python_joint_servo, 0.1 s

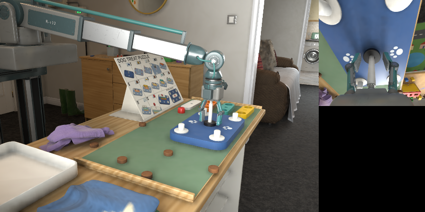R joints -10 79 187 187 0 -79 -70, 855 147 55, 0 0 -100, 98 -17 0, 59. Torso joints 712. Camera 1121 -848 389, -42 87 -27, 90 44 1
arm.servo_j([-0.180, 1.378, 0.187, 0.187, 0.004, -1.381, -1.217])
arm.gripper.move(0.059)
torso.move(0.712)

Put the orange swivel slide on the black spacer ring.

arm.servo_j([-0.181, 1.387, 0.186, 0.186, 0.004, -1.389, -1.216])
